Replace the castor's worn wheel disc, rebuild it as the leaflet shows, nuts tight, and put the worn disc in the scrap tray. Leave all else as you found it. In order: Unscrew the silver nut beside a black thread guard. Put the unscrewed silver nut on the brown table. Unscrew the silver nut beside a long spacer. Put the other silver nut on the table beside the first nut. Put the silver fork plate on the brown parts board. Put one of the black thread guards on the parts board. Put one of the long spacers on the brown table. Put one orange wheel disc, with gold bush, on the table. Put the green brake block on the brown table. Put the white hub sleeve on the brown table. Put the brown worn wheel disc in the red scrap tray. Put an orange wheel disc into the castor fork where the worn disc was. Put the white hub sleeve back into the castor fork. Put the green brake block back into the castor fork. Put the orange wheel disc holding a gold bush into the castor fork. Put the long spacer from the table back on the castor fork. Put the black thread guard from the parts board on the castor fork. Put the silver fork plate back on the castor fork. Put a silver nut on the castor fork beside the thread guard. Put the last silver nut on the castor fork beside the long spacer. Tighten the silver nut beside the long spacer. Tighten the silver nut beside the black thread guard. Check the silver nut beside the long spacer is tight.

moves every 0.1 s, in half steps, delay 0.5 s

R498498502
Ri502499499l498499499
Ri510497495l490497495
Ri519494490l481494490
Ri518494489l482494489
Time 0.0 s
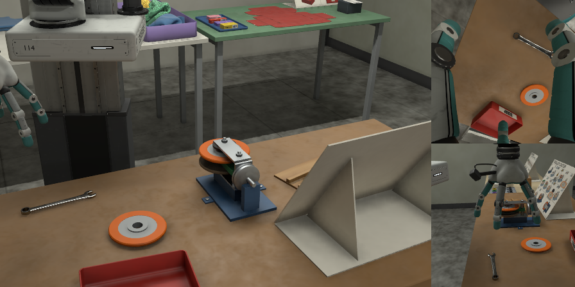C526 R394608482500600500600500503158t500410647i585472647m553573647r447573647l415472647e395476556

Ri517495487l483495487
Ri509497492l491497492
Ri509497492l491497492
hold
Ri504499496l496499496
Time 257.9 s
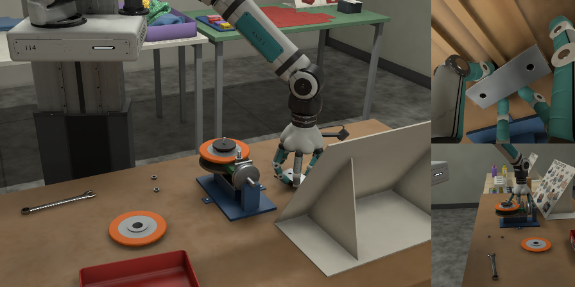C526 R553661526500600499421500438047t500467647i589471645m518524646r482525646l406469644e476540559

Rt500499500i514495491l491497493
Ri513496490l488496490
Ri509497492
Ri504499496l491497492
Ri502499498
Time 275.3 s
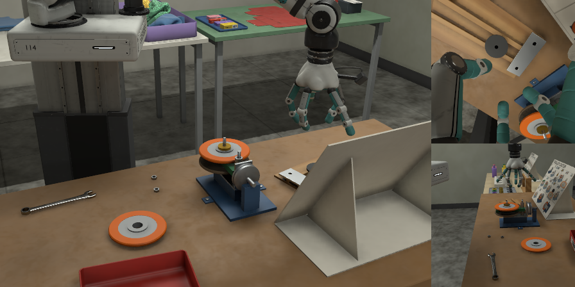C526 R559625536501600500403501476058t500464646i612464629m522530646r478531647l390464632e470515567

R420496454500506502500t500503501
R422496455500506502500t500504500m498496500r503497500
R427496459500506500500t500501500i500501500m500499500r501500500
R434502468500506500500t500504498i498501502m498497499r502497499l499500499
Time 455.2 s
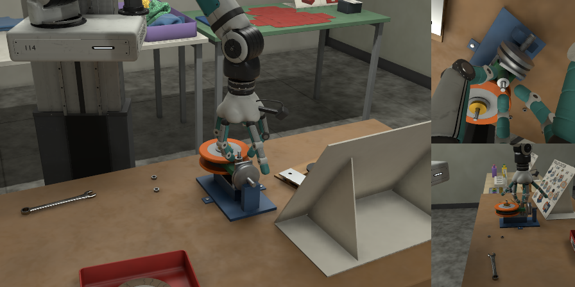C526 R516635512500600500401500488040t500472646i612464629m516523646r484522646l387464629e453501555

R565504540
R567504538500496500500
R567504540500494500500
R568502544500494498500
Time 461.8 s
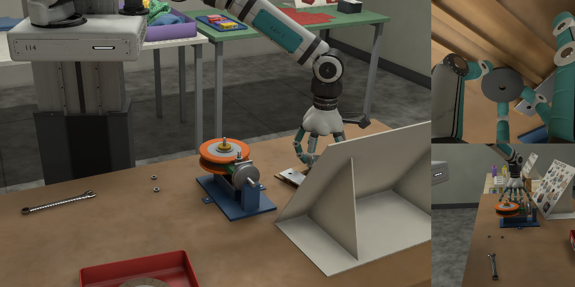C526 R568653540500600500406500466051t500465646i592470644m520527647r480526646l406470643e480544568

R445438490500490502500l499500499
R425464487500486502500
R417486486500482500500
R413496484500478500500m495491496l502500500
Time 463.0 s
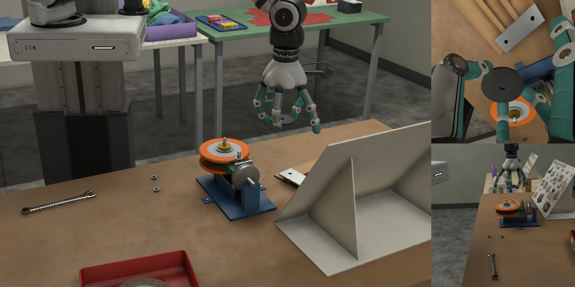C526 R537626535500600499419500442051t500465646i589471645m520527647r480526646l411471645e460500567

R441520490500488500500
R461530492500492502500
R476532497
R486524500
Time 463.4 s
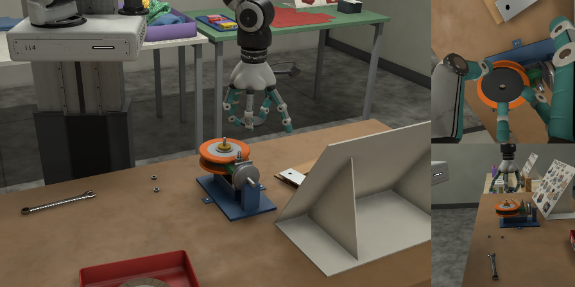C526 R519625531500600499429500429051t500465646i589471645m520526647r480526646l411471645e451492566

R492514503
R495504503500500500500
R497500504
hold
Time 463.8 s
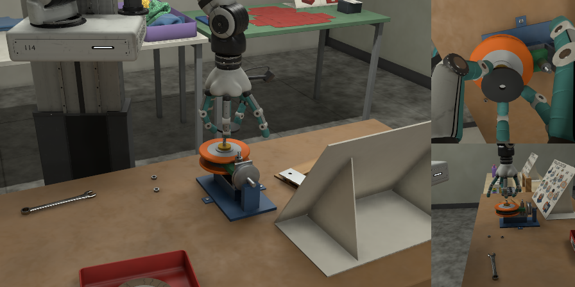C526 R508630529500600499436500423051t500465646i589471645m520526647r480526646l411471645e449492563

hold
hold
R498500502
hold
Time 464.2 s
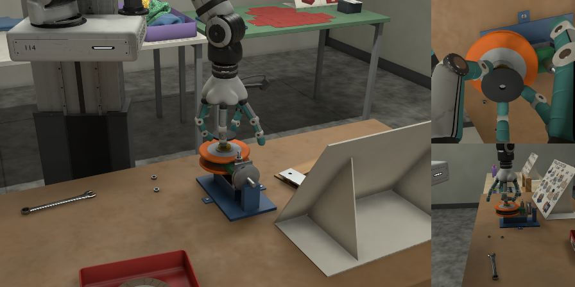C526 R507633529500600500436500423051t500465646i589471645m520526647r480526646l411471645e450492563

R498500500
R500502502
hold
R498500502
R498500500
hold
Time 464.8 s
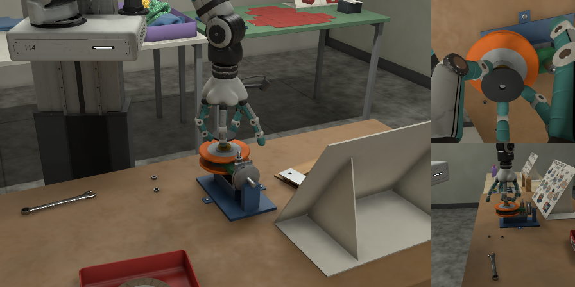C526 R507634529500600500436500423051t500465646i589471645m520526647r480526646l411471645e450493563

R498502502
R497504504
R497504504
R498504502
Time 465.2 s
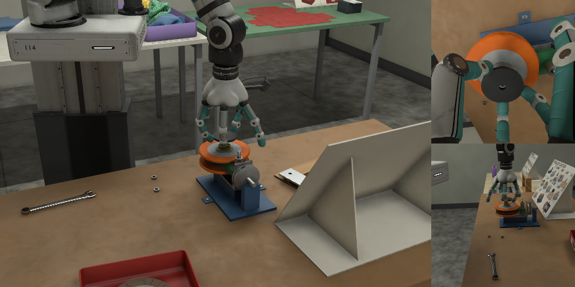C526 R507634529500600500436500423051t500465646i589471645m520526647r480526646l411471645e450493563

R498504502
R498506502
R498508502
R498508502
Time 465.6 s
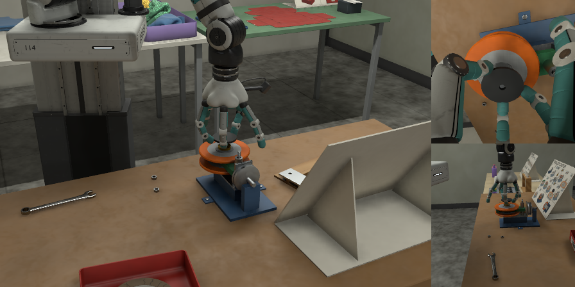C526 R507635529500600500436500423051t500465646i589471645m520526647r480526646l411471645e451494562

R498506502
R498504502
R498504502
R498504500
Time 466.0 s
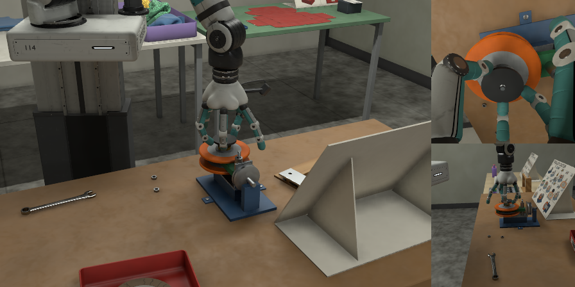C526 R507637530500600500436500423051t500465646i589471645m520526647r480526646l411471645e452495562

R498502500
R498502500t500512495r504492497
R498502502
R498502502
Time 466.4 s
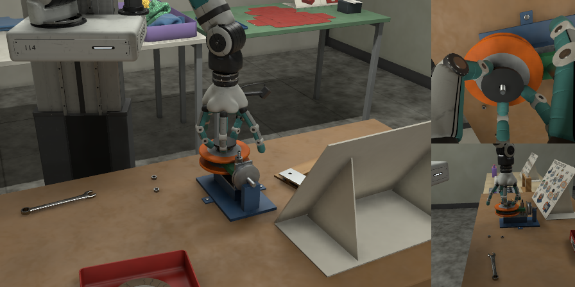C526 R507638530500600500436500423051t500465646i589471645m520526647r480526646l411471645e452496561

hold
hold
Rt500509497m496493498r503494498
Rt500503499m498497499r501498499
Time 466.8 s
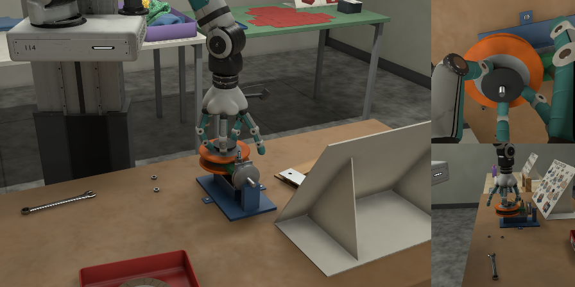C526 R507640529500600500436500423051t500465646i589471645m520526647r480526646l411471645e453496561

Rt500499500m500501500r500501500
hold
Rm501501500r499500500
Rt500499500r499501500
Rt500497500i502499499m502502500r498502500l498500499
Rt500493500i508497496m505507500r496506500l492498496
Rt500493500i513496492m506509500r496506500l485495491
Ri513496492m506508500r497505500l486496492
Ri513496491m504506499l489496493
Ri511496491l492497494
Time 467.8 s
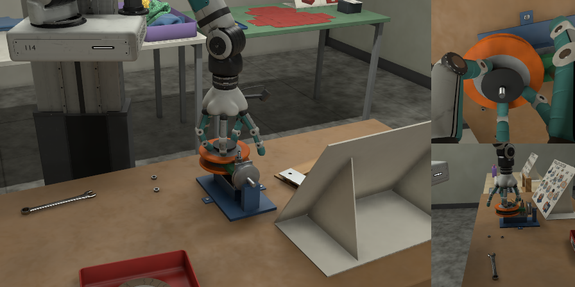C526 R507640529500600500436500423055t500463646i589471645m521528647r479528647l411471645e453496561

Rt500501500i508497493m501501500l493498494
Rm499499500r501499500
Rt500506499i501500499m497495500r503496499l500501500
Rt500510498i496501503m494492499r506493498l506502505
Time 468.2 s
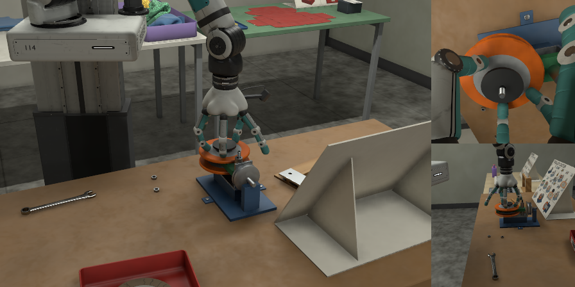C526 R507640529500600500436500423071t500456646i603467637m526536647r475534647l396466636e453496561

Rt500511497i493502506m494492498r505493498
Rt500495501i503499497m500501501r497504501l497498497
Rt500492502
Rt500491502r495507501
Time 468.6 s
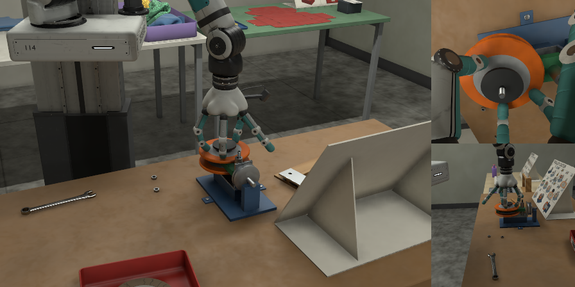C526 R507640529500600500436500423072t500457646i612464630m527538646r475534646l388464630e453496561

R496494501t500497501r498503501
R496488501m501501500l499500499
R498478502t500501500
R498466502
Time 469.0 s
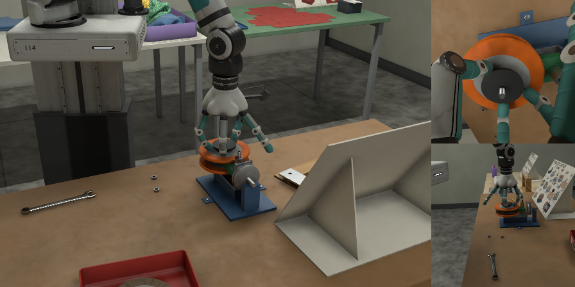C526 R507640529500600500436500423062t500461646i609464632m523532646r478531646l391464632e453496561

R498456502
R502450502
R526454502
R553466497t500502500m499499500r501498500
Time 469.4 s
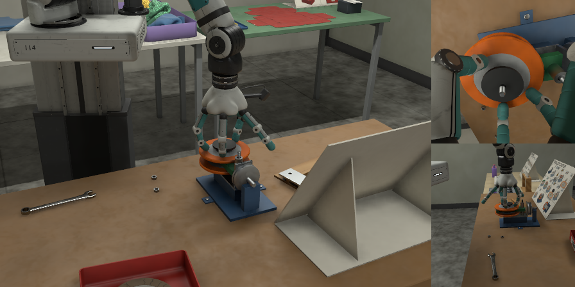C526 R507638529500600500436500423071t500456647i613463629m525535647r474535647l388463629e452495562

R571484496t500504499i499500501m499498499r502497499l500500501
R579498495500502500500t500501500i500500501m500499500r501499500
R581502495500504498500t500501500r501499500
R581500495500506498500t500504499i498501502m498498500r502497499
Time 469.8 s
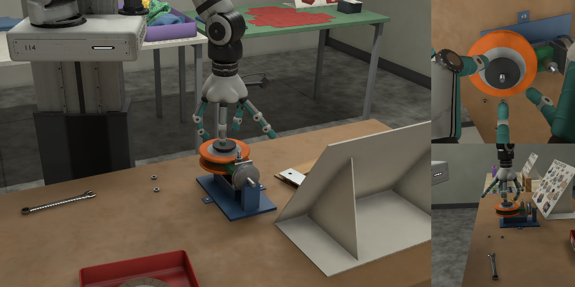C526 R508629529500600500436500423071t500456647i613463629m525535647r474535647l387463629e448491564

R579498497500508498500t500501500i500501500m499500500r501499500l499500499
R577500497500510500500i501500499
R579504495500510500500t500504499i501499498m498497499r502497499l499500499
R580510493498510498500t500501500i503499497m500499500r500499500l498499498
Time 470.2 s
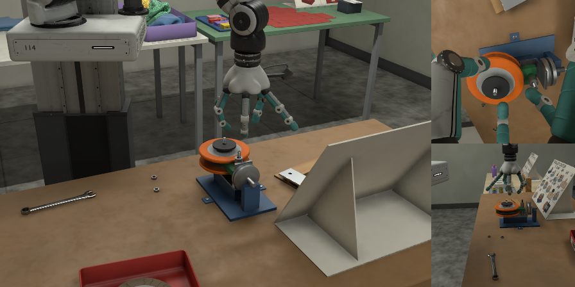C526 R524627528499600500435499424067t500459647i613463629m525534646r476533647l388463630e456498564

R559534494498510498500t500501500i503499497m500499500r501499500
R535562499500510498500t500498501i502499498m500500501r499501501l497499497
R516576502500510498500i504499496
R506574501498508498500
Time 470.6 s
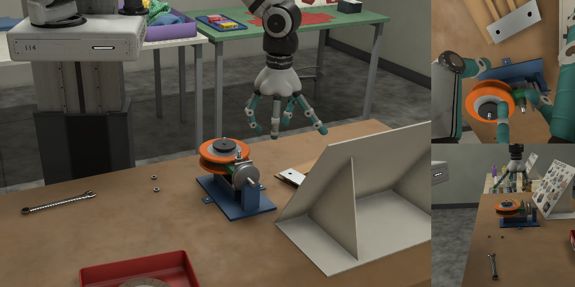C526 R541627527499600500430500428064t500460646i610465632m524533646r477532647l389464631e465510563

R500564500498506498500
R498556500500506498500i503499497
R498544502
R495534503500502500500
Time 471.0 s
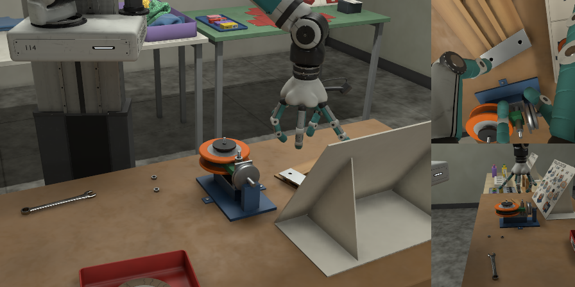C526 R553637526499600500425500434062t500462646i610464632m523532647r477531647l389464630e472525561

R495522503i504499496
R496514501
R498504502
hold
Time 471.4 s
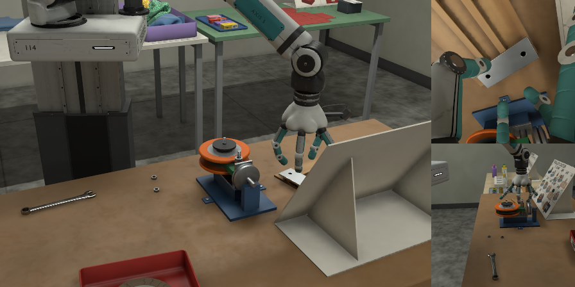C526 R554651526500600500422500438062t500461647i610464632m523532647r477531647l389464631e475533560

hold
Rm499499500r501500500
R496502501
R496508501
